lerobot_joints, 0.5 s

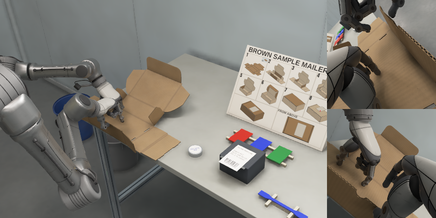R joints 12 19 -54 113 -22 -70 55, 530 -44 881, 27 4 -96, 95 15 27, 27, tips 15 21 123, 16 82 124, 7 47 80, -11 44 71. L joints 38 27 -50 87 67 -59 -43, 607 46 817, 8 0 -100, -3 100 -1, 54, tips 11 -2 133, 15 -99 135, 7 -47 79, -10 -44 70. Torso joints 832. Base. Camera -249 -1177 1846, 56 60 -57, 69 -72 -8
{"right_j1.pos": 11.5, "right_j2.pos": 18.9, "right_j3.pos": -53.6, "right_j4.pos": 112.5, "right_j5.pos": -21.8, "right_j6.pos": -70.4, "right_j7.pos": 55.4, "right_grip.pos": 26, "right_thumb_x.pos": 14.8, "right_thumb_y.pos": 21.1, "right_thumb_z.pos": 123.1, "right_index_x.pos": 16.3, "right_index_y.pos": 82.2, "right_index_z.pos": 123.8, "right_middle_x.pos": 6.6, "right_middle_y.pos": 47.1, "right_middle_z.pos": 79.9, "right_ring_x.pos": -10.7, "right_ring_y.pos": 43.8, "right_ring_z.pos": 71.2, "left_j1.pos": 37.8, "left_j2.pos": 27.4, "left_j3.pos": -50.4, "left_j4.pos": 87.5, "left_j5.pos": 67.0, "left_j6.pos": -58.8, "left_j7.pos": -43.4, "left_grip.pos": 52, "left_thumb_x.pos": 10.7, "left_thumb_y.pos": -2.2, "left_thumb_z.pos": 133.4, "left_index_x.pos": 15.0, "left_index_y.pos": -98.8, "left_index_z.pos": 134.9, "left_middle_x.pos": 6.8, "left_middle_y.pos": -46.7, "left_middle_z.pos": 79.3, "left_ring_x.pos": -10.4, "left_ring_y.pos": -43.7, "left_ring_z.pos": 70.1, "t1.pos": 832.5, "forward.pos": 0.0, "left.pos": 0.0, "turn_left.pos": 0.0}

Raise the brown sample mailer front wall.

{"right_j1.pos": 10.0, "right_j2.pos": 19.7, "right_j3.pos": -55.0, "right_j4.pos": 118.5, "right_j5.pos": -22.8, "right_j6.pos": -74.0, "right_j7.pos": 53.8, "right_grip.pos": 28, "right_thumb_x.pos": 14.9, "right_thumb_y.pos": 19.0, "right_thumb_z.pos": 122.2, "right_index_x.pos": 15.9, "right_index_y.pos": 82.3, "right_index_z.pos": 123.8, "right_middle_x.pos": 6.6, "right_middle_y.pos": 47.1, "right_middle_z.pos": 80.0, "right_ring_x.pos": -10.7, "right_ring_y.pos": 43.8, "right_ring_z.pos": 71.3, "left_j1.pos": 36.1, "left_j2.pos": 28.0, "left_j3.pos": -51.1, "left_j4.pos": 90.0, "left_j5.pos": 65.2, "left_j6.pos": -58.8, "left_j7.pos": -41.8, "left_grip.pos": 51, "left_thumb_x.pos": 11.0, "left_thumb_y.pos": -4.1, "left_thumb_z.pos": 133.8, "left_index_x.pos": 16.8, "left_index_y.pos": -98.3, "left_index_z.pos": 135.8, "left_middle_x.pos": 6.9, "left_middle_y.pos": -46.7, "left_middle_z.pos": 79.0, "left_ring_x.pos": -10.4, "left_ring_y.pos": -43.7, "left_ring_z.pos": 69.7, "t1.pos": 831.4, "forward.pos": 0.0, "left.pos": 0.0, "turn_left.pos": 0.0}
